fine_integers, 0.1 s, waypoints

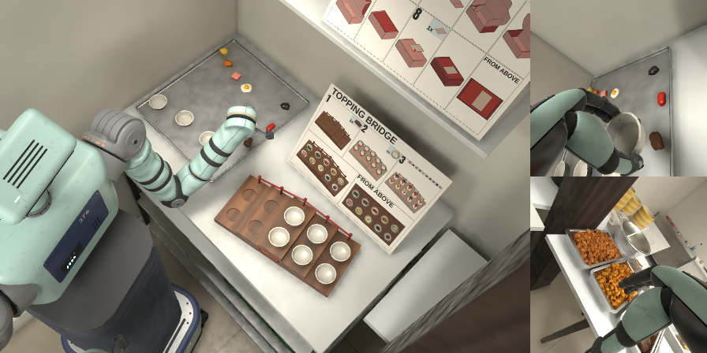R 390 -210 284, 0 0 -100, 100 0 0, 81, tips 13 -10 103, 18 89 104, 3 89 105. L 212 549 132, 0 0 -100, 38 -92 0, 47, tips 11 -10 104, 18 -69 105, 3 -69 105. Base. Camera 590 -222 1448, -18 44 -88, 90 44 3
38968,-20998,28390,-22205,-22208,31,8060,1260,-1026,10333,1784,8899,10428,338,8948,10526,21239,54897,13211,-30784,-6089,-15,4689,1112,-960,10422,1758,-6884,10541,338,-6934,10510,0,0,0

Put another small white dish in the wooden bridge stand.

38893,-20951,28407,-22205,-22212,24,8060,1260,-1026,10333,1784,8899,10428,338,8948,10526,24432,52406,13189,-30698,-6491,2,3222,1157,-2041,10332,1715,-6087,10430,361,-6518,10448,-1,0,0
